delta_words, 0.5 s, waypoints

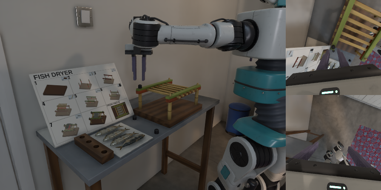R 727 149 1131, 0 100 0, 82 0 -57, 128. L -20 210 929, 0 100 0, 97 0 -23, 32. Base. Camera 412, 0 31 95, 100 0 0

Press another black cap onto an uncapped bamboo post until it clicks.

R right 0 L left 24 down 158 near 61 tipaway 0 B500500500
